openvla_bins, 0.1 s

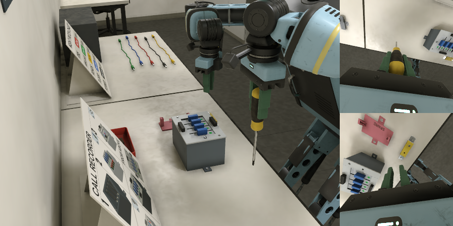R 136 -90 1293, 3 88 48, 54 -42 73, 18. L 197 -8 816, 4 88 48, -26 -45 85, 29. Base. Camera 702, -4 -88 -48

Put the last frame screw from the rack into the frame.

129 124 135 127 114 121 41 128 128 128 128 128 128 0 128 128 128
